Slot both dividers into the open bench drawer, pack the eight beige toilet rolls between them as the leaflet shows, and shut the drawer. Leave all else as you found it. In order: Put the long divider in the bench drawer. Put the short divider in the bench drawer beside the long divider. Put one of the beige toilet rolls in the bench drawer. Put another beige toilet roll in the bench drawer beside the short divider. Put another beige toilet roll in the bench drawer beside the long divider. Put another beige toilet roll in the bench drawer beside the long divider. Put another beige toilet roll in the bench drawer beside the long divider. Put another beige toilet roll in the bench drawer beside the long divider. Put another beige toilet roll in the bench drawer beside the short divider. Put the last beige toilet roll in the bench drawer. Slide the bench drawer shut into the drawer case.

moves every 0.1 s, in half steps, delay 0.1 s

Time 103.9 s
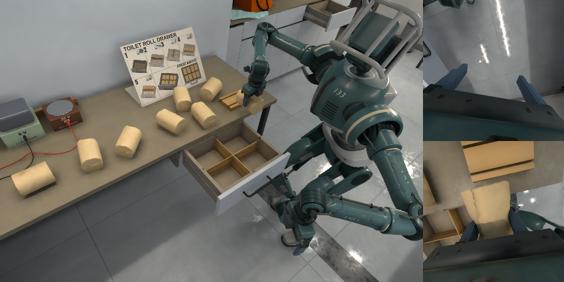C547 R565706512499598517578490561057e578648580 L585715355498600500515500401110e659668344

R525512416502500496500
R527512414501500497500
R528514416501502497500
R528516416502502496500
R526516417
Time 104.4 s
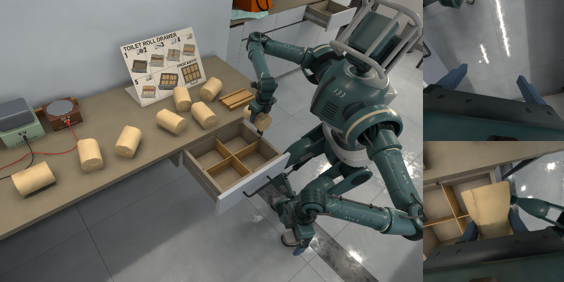C547 R573710489503598520579486560057e566650556 L585715355498600500515500401110e659668344

R530518422501500497500
R526528439
R519540456
R513548469
R512550478
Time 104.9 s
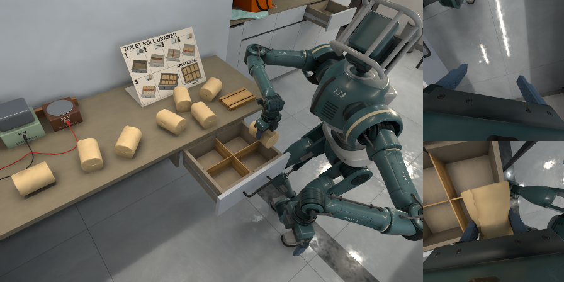C547 R580720471504598521579484560057e563656533 L585715355498600500515500401110e659668344

R508546487500500500500
R503538493
R501528497
R502520499
R500510500
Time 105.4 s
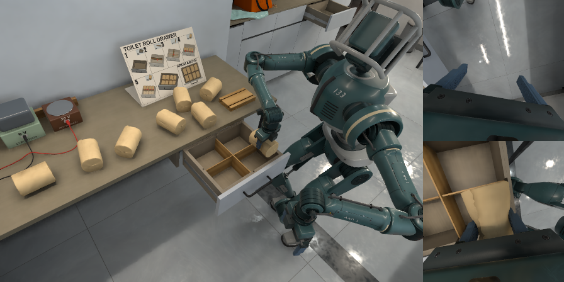C547 R581730469505598521579484560057e563662530 L585715355498600500515500401110e660668344

hold
hold
hold
R500504500
R502512499
R504520499500502500500
